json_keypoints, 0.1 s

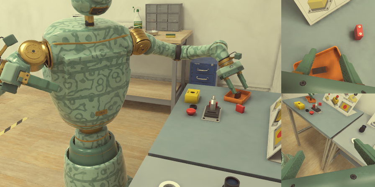R 451 -266 1099, 24 85 -47, 93 -7 35, 110. L 464 562 915, 62 8 -78, -22 -94 -27, 53. Base. Camera 1137 -410 1345, -78 50 -38, 54 84 -2
{"right": {"points": [422.8, -368.3, 1155.4, 390.6, -261.5, 1076.8, 512.2, -270.8, 1122.0]}, "left": {"points": [389.4, 552.9, 1008.8, 456.1, 528.0, 905.6, 472.1, 596.2, 925.0]}, "base": [0.0, 0.0, 0.000]}

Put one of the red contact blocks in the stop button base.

{"right": {"points": [422.8, -368.4, 1155.5, 390.7, -261.5, 1076.9, 512.2, -270.8, 1122.1]}, "left": {"points": [404.5, 545.6, 1014.7, 459.4, 521.4, 904.6, 484.6, 585.9, 927.0]}}
